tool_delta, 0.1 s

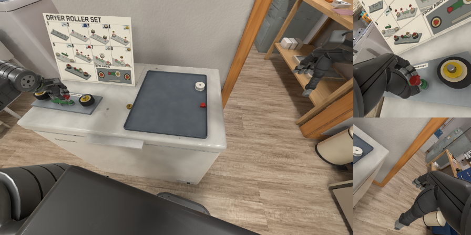R 337 225 288, 0 100 0, 30 0 95, 81, tips 13 -10 103, 18 89 104, 3 89 105, -11 90 102, -24 88 86. L -483 405 409, 0 100 0, 37 0 -93, 19, tips 12 -23 104, 21 -54 105, 5 -55 105, -8 -36 47, -18 -35 43. Base. Camera 1317, 0 81 59, 100 0 0

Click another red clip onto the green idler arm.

R500500500500500500500 L501500501500500500485t503481494i498510496m499509497r500499500l500500500
